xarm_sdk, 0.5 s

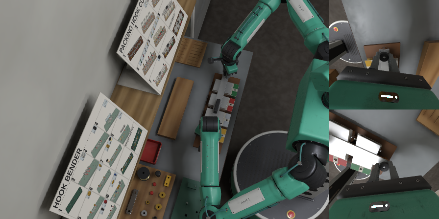R 465 -249 56, 0 0 -100, 60 -80 0, 27. L 460 131 57, 0 0 -100, 97 -25 0, 25. Base. Camera 387 742 1755, 17 -38 -91, -95 -31 -4
right.set_servo_cartesian([465.2, -248.5, 56.4, -179.9, -0.2, 36.6])
right.set_gripper_position(208)
left.set_servo_cartesian([459.8, 130.9, 57.2, 180.0, 0.0, 75.4])
left.set_gripper_position(195)
base.move(0.0, 0.0, 0.0)

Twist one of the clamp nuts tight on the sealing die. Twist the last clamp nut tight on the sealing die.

right.set_servo_cartesian([465.5, -248.1, 57.5, -180.1, 0.3, 3.6])
right.set_gripper_position(76)
left.set_servo_cartesian([460.6, 130.4, 57.5, 180.1, 0.0, 42.4])
left.set_gripper_position(78)
base.move(0.0, -0.1, 0.0)
